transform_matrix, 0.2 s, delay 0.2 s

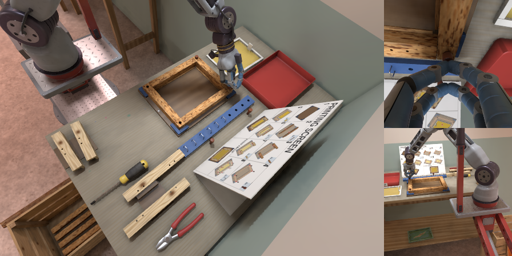R 811 484 901, 50 11 -86, -17 98 3, 0, tips 18 -3 145, 18 5 146, -18 4 145, -18 -5 145. Base. Camera 1036 -15 1505, -27 35 -90, 65 75 10
matrix: -0.850 -0.171 0.499 0.811 -0.133 0.985 0.112 0.484 -0.510 0.029 -0.860 0.901; gripper: 0.000; thumb: 0.018 -0.003 0.145; index: 0.018 0.005 0.146; middle: -0.018 0.004 0.145; ring: -0.018 -0.005 0.145
base: 0.000 0.000 0.000

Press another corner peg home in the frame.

matrix: -0.850 -0.171 0.499 0.811 -0.134 0.985 0.109 0.484 -0.510 0.026 -0.860 0.887; thumb: 0.019 0.026 0.123; index: 0.018 -0.039 0.109; middle: -0.018 -0.038 0.110; ring: -0.018 0.038 0.110
